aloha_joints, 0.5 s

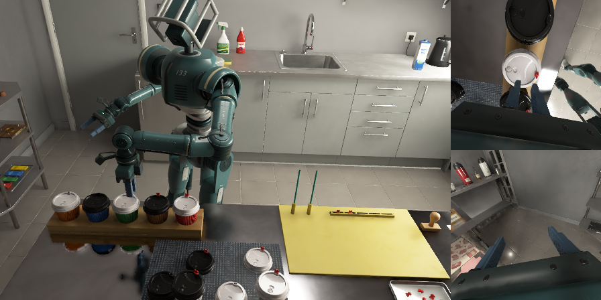R joints -49 34 20 132 10 -20 29, 362 -372 83, 93 0 -37, 0 -100 0, 89. L joints 72 45 -69 90 -103 99 -7, 508 250 147, 0 0 -100, -76 -65 0, 22. Torso joints 504. Base. Camera 973 1136 898, -62 -59 -52, -70 71 3
[1.258, 0.783, -1.196, 1.575, -1.794, 1.720, -0.126, 0.20, -0.849, 0.602, 0.343, 2.297, 0.178, -0.349, 0.508, 0.80, 0.504, 0.000, 0.000, 0.000]

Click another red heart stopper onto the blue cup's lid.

[1.268, 0.923, -1.187, 1.412, -1.773, 1.679, -0.667, 0.20, -0.849, 0.602, 0.343, 2.297, 0.178, -0.349, 0.508, 0.80, 0.504, 0.000, 0.000, 0.000]
